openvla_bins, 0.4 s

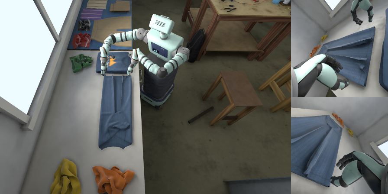R -374 -222 1360, -7 56 82, -20 80 -56, 32, tips 12 17 104, 18 62 105, 3 62 106. L -140 -218 1367, -6 54 84, 46 -73 50, 32, tips 13 -17 104, 18 -62 106, 3 -62 105. Base. Camera 1932, 6 -53 -85

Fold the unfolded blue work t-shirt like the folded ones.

126 142 153 128 128 128 101 128 128 128 128 128 128 128 128 128 111 133 162 125 125 124 101 128 128 128 128 128 128 128 128 128 128 128 128
